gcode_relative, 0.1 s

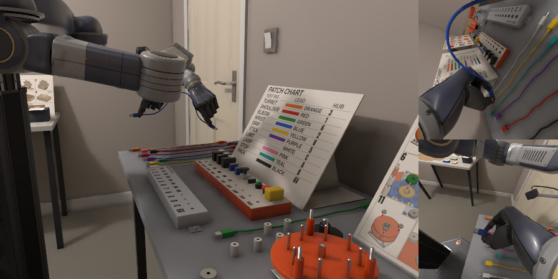R 250 172 170, -49 -11 -86, -20 98 -1, 2, tips 15 34 125, 16 57 126, 7 45 63, -10 43 56, -22 42 51. L 477 257 120, 40 9 -91, -23 97 0, 3, tips 15 -33 124, 16 -57 126, 6 -45 62, -10 -42 56, -22 -42 51. Base. Camera 474 -865 316, 0 98 -22, 100 0 0

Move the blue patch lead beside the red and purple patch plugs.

T1 G91 G1 X-4.7 Y6.0 Z-18.4 A0.0 B0.0 C1.0 S0.0
T2 G91 G1 X7.2 Y8.5 Z-10.3 A0.7 B-4.0 C1.2 S0.1
